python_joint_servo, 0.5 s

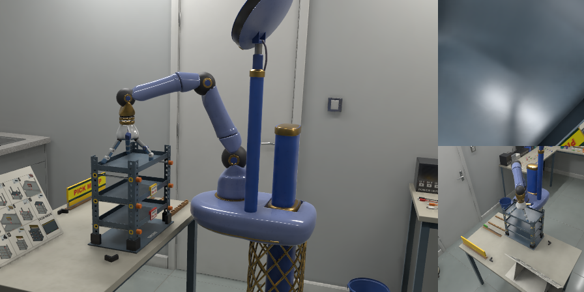R joints -14 19 28 90 -7 76 41, 419 264 302, -4 0 -100, 100 3 -4, 142, tips 0 -97 133, 96 55 129, -95 55 130. Torso joints 589. Base. Camera -496 1843 738, 32 -93 -20, -94 -33 3
arm.servo_j([-0.247, 0.324, 0.481, 1.565, -0.129, 1.322, 0.714])
arm.gripper.move(0.142)
arm.move_thumb(0.000, -0.097, 0.133)
arm.move_index(0.096, 0.055, 0.129)
arm.move_middle(-0.095, 0.055, 0.130)
torso.move(0.589)
base.move(0.000, 0.000, 0.000)

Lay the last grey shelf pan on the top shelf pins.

arm.servo_j([-0.211, 0.342, 0.526, 1.596, -0.151, 1.283, 0.731])
arm.move_thumb(0.000, -0.133, 0.096)
arm.move_index(0.098, 0.072, 0.111)
arm.move_middle(-0.098, 0.071, 0.112)
